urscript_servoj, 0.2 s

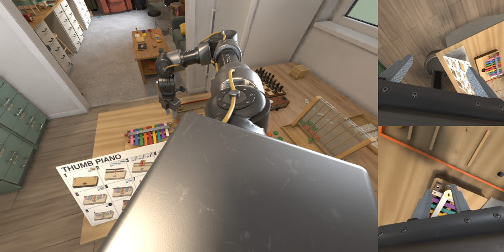R joints 73 76 -90 104 -74 -8 40, 393 -529 907, 1 0 -100, -97 23 0, 39. L joints 127 -11 -143 43 -84 67 129, 624 108 1280, 0 0 -100, 0 -100 0, 110. Torso joints 810. Head -66 52. Camera 80 -69 1499, 25 -56 -79, -91 -41 0
servoj([1.2700, 1.3256, -1.5781, 1.8071, -1.2885, -0.1371, 0.6964]) # right
rq_move(164) # right
servoj([2.2239, -0.1910, -2.4899, 0.7514, -1.4612, 1.1675, 2.2489]) # left
rq_move(0) # left
set_torso([0.810])
set_head([-1.1529, 0.9063])

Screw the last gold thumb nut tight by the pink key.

servoj([1.2671, 1.3320, -1.5841, 1.7107, -1.2677, -0.1092, 0.4295]) # right
servoj([2.2241, -0.1890, -2.4861, 0.7528, -1.4633, 1.1640, 2.2482]) # left
set_head([-1.1510, 0.9063])
